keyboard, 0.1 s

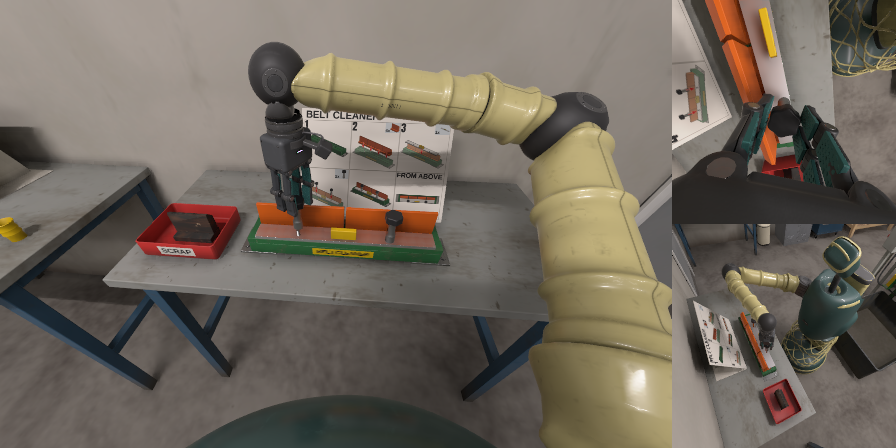R -89 315 433, 0 100 0, -56 0 -83, 38. Camera 1286, 0 67 75, 100 0 0

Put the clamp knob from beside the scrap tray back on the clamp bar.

> x10
